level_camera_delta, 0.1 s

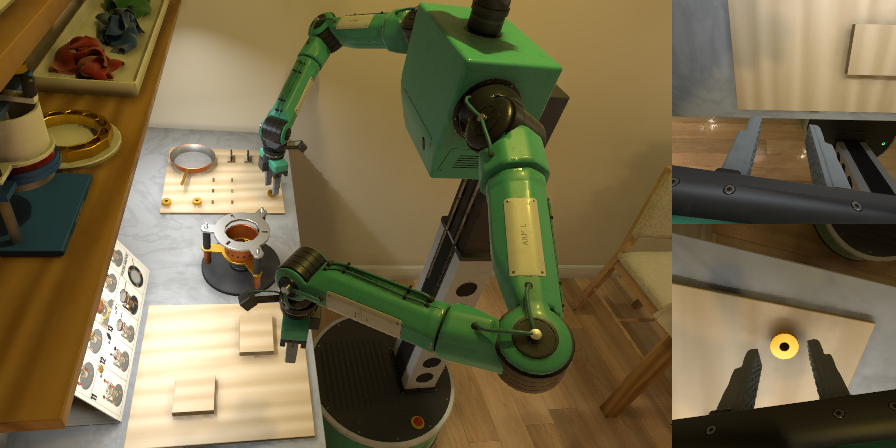R -70 968 1281, 0 100 0, 52 0 -86, 44. L 30 814 569, 0 100 0, 2 0 100, 42. Base. Camera 1015, 9 65 76, 99 -14 0

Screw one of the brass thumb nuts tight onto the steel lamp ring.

R501502500 L500500500 B500500500
